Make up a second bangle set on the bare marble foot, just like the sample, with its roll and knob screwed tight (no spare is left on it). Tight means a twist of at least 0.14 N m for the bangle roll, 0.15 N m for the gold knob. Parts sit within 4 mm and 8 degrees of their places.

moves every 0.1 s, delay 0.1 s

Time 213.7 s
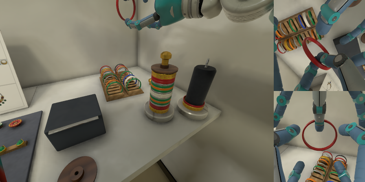C532 R500490336427500568548571552078t500454623i546500623m500545623r454500623e583506245 L492483343499600500573500431000t500504623i579500620m500496623r417500619e423446333 E534531

hold
hold
R492497507
R486496513500499500500e490482514
R483496515e489480515
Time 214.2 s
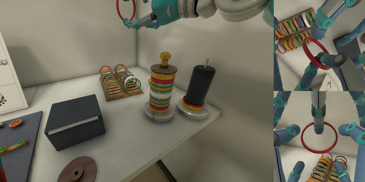C532 R497489339426500568548571552078t500454623i546500623m500545623r454500623e581503248 L492483343499600500573500431000t500504623i579500620m500496623r417500619e423446333 E534531

R486497514e487485512
R491498507e491492507
Re497498502
hold
hold
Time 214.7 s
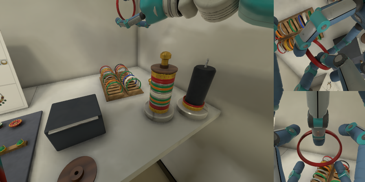C532 R493489343426500568548571552078t500454623i546500623m500545623r454500623e578498251 L492483343499600500573500431000t500504623i579500620m500496623r417500619e423446333 E534531

Rt500504500i496500500m500496500r504500500
Rt500512500i488500500m500488500r512500500
Rt500512500i488500500
R500498500t500502499i496500499m500496499r504500499
Rt500503499i494500498m500493498r506500498
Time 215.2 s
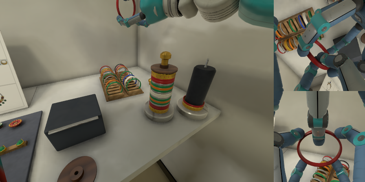C532 R493489343426500568548571552064t500462624i539500624m500539624r461500624e578498251 L492483343499600500573500431000t500504623i579500620m500496623r417500619e423446333 E534531

Rt500504499
Ri494500499r506500499
Rm500494499 Lt500494497m500508495
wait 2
Lt500496497i502500499m500506496r498500498
Lt500501499i508500495m500500498r491500494
Lt500507500i514500491m500493500r492500494
Lt500508501i513500491m500491501r487500490
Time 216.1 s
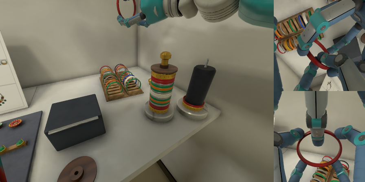C532 R493489343426500568548571552064t500461623i539500623m500539623r461500623e578498251 L492483343499600500573500431000t500506623i583500618m500495622r414500617e423446333 E534531

Lt500507501i511500492
Lr493500494
hold
hold
L500491499
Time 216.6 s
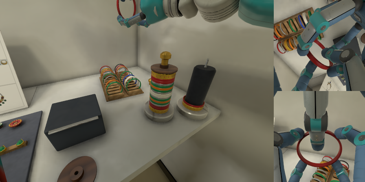C532 R493489343426500568548571552064t500461623i539500623m500539623r461500623e578498251 L492483343499600500573500431014t500514623i596500608m500487623r404500609e423446333 E534531

L500479499
R505500493 L500477499
R516503483 L500487499
R525505479498500498500 L499499500500501499500
R528505480496501496500 L496508503500502499500
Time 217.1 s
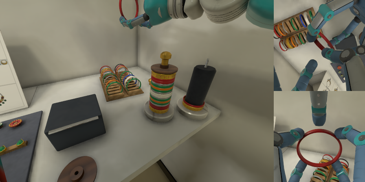C532 R498490339426501568548571552064t500461623i539500623m500539623r461500623e584503246 L492476343500600500573500431014t500514623i597500608m500486623r404500609e424444333 E534531

R524504484493502494500 L493514506500503499500
R519503488488502492500 L492516507501504499500
R517502492486502490500 L491517506501504499500
R516502495486503489500 L490520505501504499500
R516502496486503489500 L489522506501505499500
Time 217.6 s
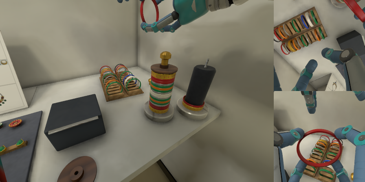C532 R509494332430521568559572538064t500461623i539500623m500539623r461500623e591502242 L489484346501600501569499427014t500514623i597500608m500486623r404500609e419447333 E534531

R517503495486503489500 L488523507501505499500
R517504495485503489500e509472504 L488524507501505499500
R516504495485503489500 L488524506500505499500
R516503496486503489500 L488523507500505499500
R516503496486503489500 L489523507501506499500
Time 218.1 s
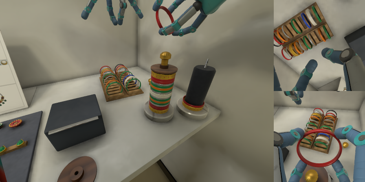C532 R519497330442553562575565515064t500461623i539500623m500539623r461500623e596489245 L483498350503600502561499421014t500514623i597500608m500486623r404500609e412453332 E534531

R516504497486503489500 L490522508501506499500
R515504497486503489500 L489522508501505499500
R515505497485503489500 L489522508501505499500e489504496
R516505497485503489500 L489522508501505499500
R517504497486503489500 L489521508501505499500
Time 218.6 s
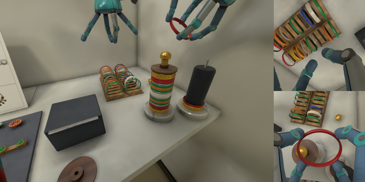C532 R529501328459578547587549495064t500461623i539500623m500539623r461500623e594477248 L477511355505600502553499415014t500514623i597500608m500486623r404500609e406457330 E534531

R517503497486503489500 L488523506501505499500
R517503497486503488500 L487523505501505499500
R517504497486503488500 L488522505501506499500
R516505498486503489500 L491522505501505499500
R515505498486504489500 L493523504501504499500
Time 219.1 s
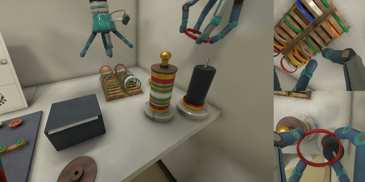C532 R540505326482596522595523478064t500461623i539500623m500539623r461500623e585467254 L471526359508600503543500410014t500514623i597500608m500486623r404500609e401462329 E534531

R513505498486503489500i495499499r505499499 L495522503
R511506498486503489500i495499499r505499499 L496521501
R510509498490503492500i495499499r505499499 L498519500
R508516497496501496500i495499499r505499499 L499517500
R507516497499500499500i495499499r505499499 L500511500
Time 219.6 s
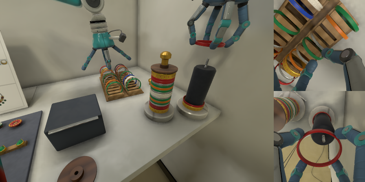C532 R547510325500600500595501470064t500461623i539500623m500539623r461500623e574465258 L469539361508600504540500408014t500514623i597500608m500486623r404500609e401467329 E534531

R503507498i495499499r505499499 L500504499
Ri495499499r505499499
R499498499i495499499r505499499
Ri495499499r505499499
Rt500505499i495499500r505499500
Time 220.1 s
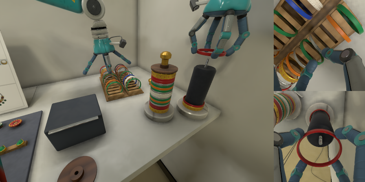C532 R548514325500600500595500470064t500461623i539500623m500539623r461500623e575467257 L469541361508600504540500409014t500514623i597500608m500486623r404500609e401468329 E534531

R499500499i495499500r505499500 Lt500499500m500501500
R499510499i495499499r505499499
R499520499500500499500i495499499r506499499e500509500
R500522499i495499499r505499499e500510500
R500519500i495499499r505499499e499509501 L500499499
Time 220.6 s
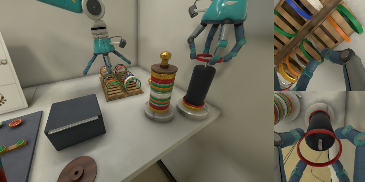C532 R548519325500600500595500470064t500462623i539500623m500539623r462500623e575469257 L469541361508600504540500409013t500513623i597500608m500487623r404500609e401468329 E534531

R500520500i495499499r505499499 L500507499500501500500
R501521500i495499499r505499499 L501514498500502500500
R501522499i495499499r505499499 L500515499
R500522498i495499499r505499499 L499511499
R500513498i495499499m500495499r505499499 L499505499
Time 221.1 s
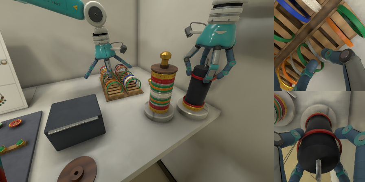C532 R549533325501600500595499470064t500462623i539500623m500539623r462500623e575477257 L469547361508600504539500408012t500513623i597500608m500487623r404500609e402471330 E534531

Ri495499499r505499499
Ri495499499r505499499 Lm500499500
Ri494499500r505499500 L500499499
Rt500503500i496499500m500496500r504499500 Lt500495500m500504500
Rt500501500i499500500m500499500r501500500 Lt500494500
Rt500499500i501500500m500501500r499500500 Lt500494499m500504500
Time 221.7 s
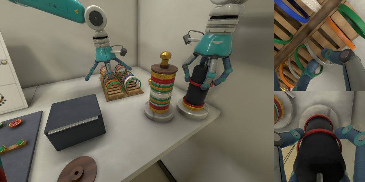C532 R549536325500600500595500470064t500461623i539500623m500538623r462500623e575478257 L469548361508600504539500408010t500512624i597500608m500489623r404500609e402472330 E534531

Rt500498500i502500500m500502500r498500500 Lt500494499m500505500
Rt500497500i503500500m500504500r497500500 Lt500498499m500502499
Rt500496500i504500500m500505500r495500500 Lt500495497i497500502m500507496r503500502
Rt500495500i505500500m500505500r494500500 Lt500494497i495500504m500509495r505500504
Rm500504500 Li495500504r505500504
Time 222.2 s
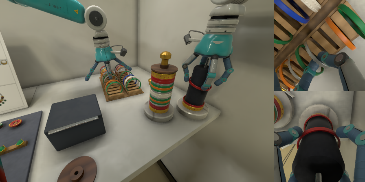C532 R549536325501600500595499470073t500457623i543500623m500543623r457500623e575478257 L469548360508600504539500408000t500505622i595500610m500495622r406500610e402472330 E534531

Rt500498500 Li495500504m500506497r505500504
Li495500504r505500504
R499495499 Li495500504r506500504
R499483500 Li494500504r506500504
R500468500 Li494500504r506500504
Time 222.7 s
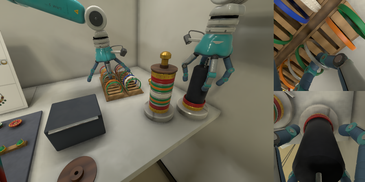C532 R549535324501600500595499470078t500454623i546500623m500546623r454500623e575476257 L469548360508600504539500408000t500504622i588500615m500496622r413500616e402472330 E534531

R500457499 Lr506500503
R498452498 L499496500i496500502
R493455499502499502500 L500489500
R488462500505499504500e506480498 L500480500i498500501r501500501
R487473501509498507500 L499470500i498500501
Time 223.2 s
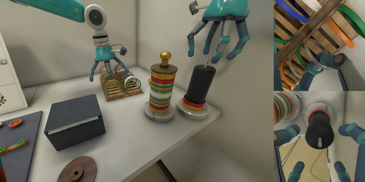C532 R547512325498600503596502471078t500454623i546500623m500546623r454500623e577465257 L469546361508600504539500408000t500504622i581500619m500496622r420500620e402470330 E534531

R487483502513497510500 L500462500e496482497
R487489501515497511500 L505457496500497500500e499480498
R486490501515497511500 L511454490499495501500
R483491501514497511500 L515454486498492502500
R482491502514497511500 L518455485498490502500
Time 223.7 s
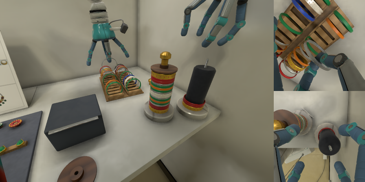C532 R540505326482595524595524478078t500454623i546500623m500546623r454500623e587467253 L471527359508600504543500409000t500504622i580500620m500496622r421500620e401462329 E534531

R483491502514497511500 L519456485499489502500
R484490502515497511500 L519456486499489502500
R484491501515497511500 L521457486498490502500
R484492500514497511500 L523457485498490502500
R484492500514497511500 L522458485499490502500
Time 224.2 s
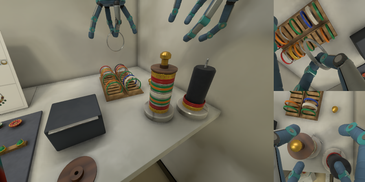C532 R530500328459577549587549495078t500454623i546500623m500546623r454500623e596477247 L483501351503600501561499421000t500504622i580500620m500496622r421500620e413454332 E534531

R484492501515497511500 L519459486499490502500e523481502
R483492501515497511500 L515464487499491501500
R483492501515496511500 L512471488499493501500
R483492501515496511500 L507483492
R482492501514497511500
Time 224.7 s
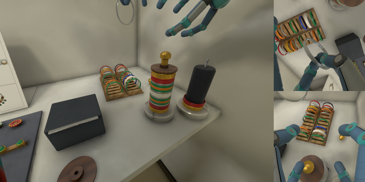C532 R520496329442551563574565516078t500454623i546500623m500546623r454500623e597490243 L492483344500600500573500431000t500504622i580500620m500496622r421500620e423446333 E534531

R481492502514497511500 L499498499500500500500
R481493503515497511500e492523496
R483493503515497511500
R485493503514497511500
R485494503514497511500
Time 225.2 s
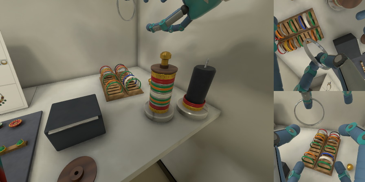C532 R511492331431522569560571537078t500454623i546500623m500546623r454500623e594500242 L493483344500600500573500432000t500504622i580500620m500496622r421500620e423446333 E534531

R485495505513497510500
R481494511508499506500
R477493515503500502500
R483495509
R494498502
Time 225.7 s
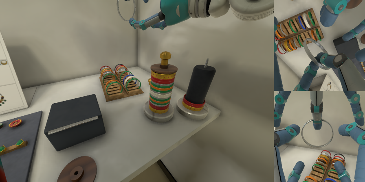C532 R501489337427500568548571551078t500454623i546500623m500546623r454500623e584504246 L492483344500600500573500432000t500504622i580500620m500496622r421500620e423446333 E534531

R500498499 L501498499
hold
R498498500
R493498505501500501500e496493505
R487498510502500502500
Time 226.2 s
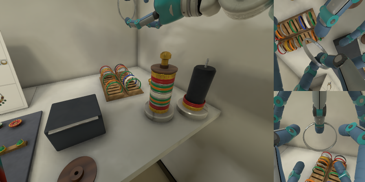C532 R500489337427500569548571551078t500454623i546500623m500546623r454500623e584504246 L493483344500600500573500432000t500504622i580500620m500496622r421500620e423446333 E534531

R483498512502499502500
R485497511502499502500
R492497507
hold
hold
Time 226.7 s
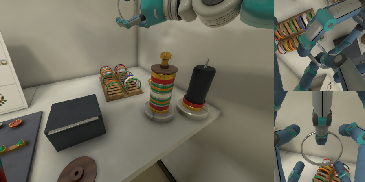C532 R493489343427496568546571554078t500454623i546500623m500546623r454500623e580494252 L493483344500600500573500432000t500504622i580500620m500496622r421500620e423446333 E534531

hold
Rt500509500i491500500m500491500r508500500
Rt500512500i488500500m500488500r512500500
Rt500511500i489500500m500489500r512500500
Rt500504499i494500499m500494499r506500499
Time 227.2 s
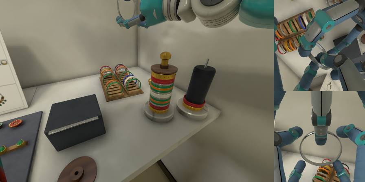C532 R493489343427496568546571554062t500463623i538500623m500538623r461500623e580494252 L493483344500600500573500432000t500504622i580500620m500496622r421500620e423446333 E534531

Rt500503499i494500499m500493499r506500499
hold
Ri495500499
Rm500494499
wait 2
Rt500502500i498500500m500497500r503500500
Rt500499500i500500501m500499500r501500500
Rt500498500i502500500m500501500r498500500
Rt500497500i503500500m500503500r497500500
Rt500496500i504500500m500504500r496500500
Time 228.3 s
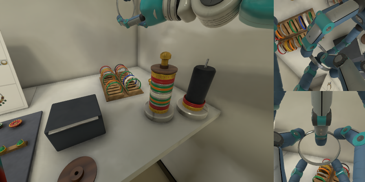C532 R493489343427496568546571554064t500461623i538500623m500539623r461500623e580494252 L493483344500600500573500432000t500505623i580500620m500495622r421500620e423446333 E534531

Rt500493500i507500500m500507500r493500500
hold
Ri505500500
hold
hold
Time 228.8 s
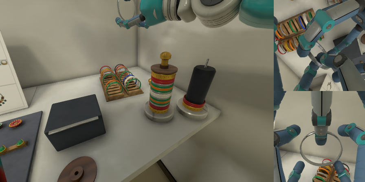C532 R493489343427496568546571554077t500454623i545500623m500545623r454500623e580494252 L493483344500600500573500432000t500504622i580500620m500496622r421500620e423446333 E534531

hold
hold
R502498497
R506498493
R509499490
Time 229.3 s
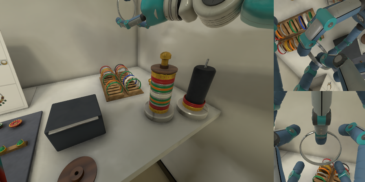C532 R494489342427496568545571554078t500454623i546500623m500545623r454500623e580495251 L493483344500600500573500432000t500504622i580500620m500496622r421500620e423446333 E534531

R510499490500501500500
R507498492
L499498499
R500498498
R500499499
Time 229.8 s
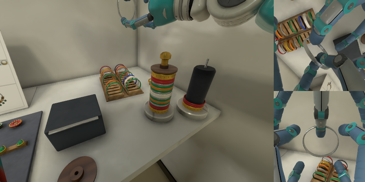C532 R498489338427496568546571554078t500454623i546500623m500545623r454500623e582503247 L493483344500600500573500432000t500504622i580500620m500496622r421500620e423446333 E534531

hold
hold
R495498504
R492498508500501500500
R490497509
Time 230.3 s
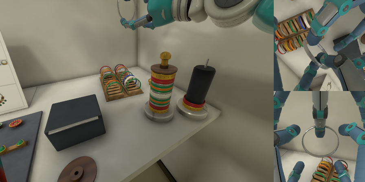C532 R496489340427496569546571553078t500454623i546500623m500545623r454500623e580502248 L493483344500600500573500432000t500504622i580500620m500496622r421500620e423446333 E534531

R491497508500501500500
R494497505
hold
hold
hold
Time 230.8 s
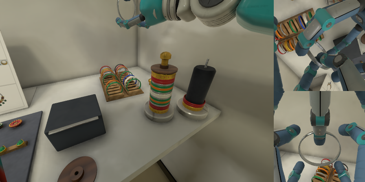C532 R494489343428496569547571553078t500454623i546500623m500545623r454500623e577501250 L493483344500600500573500432000t500504622i580500620m500496622r421500620e423446333 E534531

hold
Rt500504500i496500500m500496500r504500500
Rt500512500i488500500m500488500r512500500
Rt500512500r512500500
Rt500502500i497500500m500497500r503500500
